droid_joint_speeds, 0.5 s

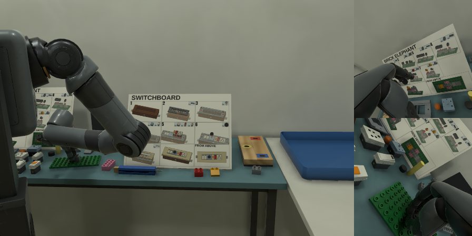R joints -8 38 -35 119 -11 -69 49, 463 -233 789, 4 -19 -98, 100 -6 5, 15, tips 16 34 122, 24 56 122, 6 75 126, -14 43 56. L joints 95 37 -79 82 -114 73 -109, 604 -59 1044, 0 0 -100, -100 0 0, 96, tips 17 13 122, 29 -106 123, 6 -107 125, -18 -107 121. Torso joints 671. Base. Camera -830 -177 1286, 89 -36 -27, -38 -92 -3

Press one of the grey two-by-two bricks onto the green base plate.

[0.01, -0.01, -0.01, -0.02, -0.01, 0.00, 0.00, 0.99, 0.000, -0.002, 0.001, 0.000, 0.000, 0.000, 0.000, 0.003, 0.001, 0.000, 0.000, 0.000, 0.00, 0.00, 0.00, 0.00, 0.00, 0.00, 0.00, 0.00, 0.000, 0.000, 0.000, 0.000, 0.000, 0.000, 0.000, 0.000, 0.000, 0.000, 0.000, 0.000, 0.000, 0.000, 0.000, 0.000]
